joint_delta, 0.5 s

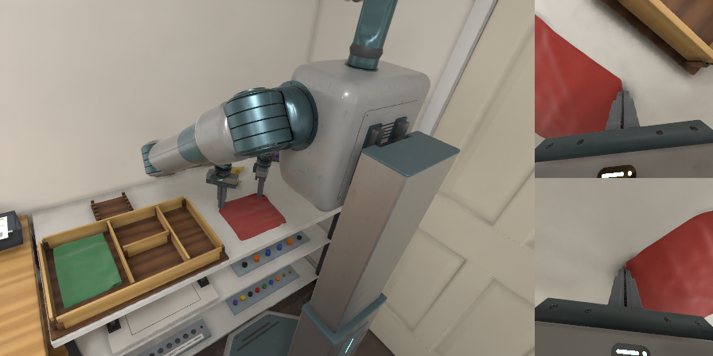R joints 45 33 -81 90 52 -74 17, 531 -183 3, 0 0 -100, -68 74 0, 2. L joints 55 13 -95 77 58 -71 23, 549 17 3, 0 0 -100, 74 68 0, 2. Torso joints 929. Base. Camera -319 550 855, 62 -56 -56, -60 -79 12

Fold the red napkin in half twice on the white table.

R511509506526508479508498 L512508506526505480510498 B500500500
